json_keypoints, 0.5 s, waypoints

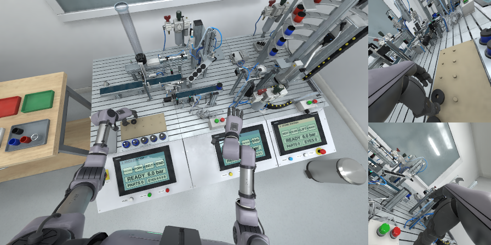R 523 -217 211, 56 -21 -80, 82 -2 57, 96, tips 15 -12 123, 26 105 124, 5 106 125, -16 106 122, -40 102 103. L 519 407 50, 2 -2 -100, -81 58 -3, 50, tips 15 -14 124, 23 -79 125, 5 -79 125, -11 -40 66, -27 -37 59. Base. Camera 216 6 886, 36 4 -93, 11 -99 0
{"right": {"points": [456.3, -191.5, 306.8, 475.9, -215.8, 177.2, 570.8, -217.7, 243.9], "thumb": [15.0, -12.0, 123.1], "index": [25.9, 105.4, 124.4], "middle": [5.0, 106.2, 125.3], "ring": [-16.1, 106.2, 121.7], "little": [-39.7, 102.0, 103.2]}, "left": {"points": [516.2, 409.5, 170.3, 490.6, 427.7, 49.4, 547.4, 386.8, 51.4], "thumb": [15.0, -14.2, 124.4], "index": [23.4, -79.3, 125.5], "middle": [5.0, -79.2, 125.2], "ring": [-11.3, -40.1, 65.6], "little": [-27.0, -37.3, 59.4]}, "base": [0.0, 0.0, 0.000]}

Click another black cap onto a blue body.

{"right": {"points": [456.3, -191.5, 306.7, 475.8, -215.7, 177.2, 570.8, -217.7, 243.8]}, "left": {"points": [516.0, 410.3, 150.4, 489.3, 428.7, 29.6, 546.4, 387.7, 31.2], "thumb": [15.1, -14.0, 124.4], "index": [23.3, -79.7, 125.5], "middle": [5.0, -78.5, 125.1], "ring": [-11.5, -40.7, 65.4], "little": [-27.3, -37.4, 59.2]}, "base": [-0.1, 0.2, 0.000]}
